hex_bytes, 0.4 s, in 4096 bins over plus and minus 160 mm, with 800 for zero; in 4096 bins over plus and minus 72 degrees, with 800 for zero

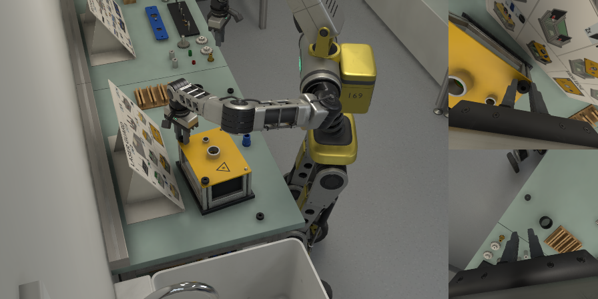R -21 1263 1811, 0 100 0, -38 0 -93, 20. L -144 1330 1350, 0 100 0, -75 0 66, 24. Base. Camera 1475, 0 72 70, 100 0 0

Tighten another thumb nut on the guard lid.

800800800800800800D0F7FF800800806807D2CFF3800800800
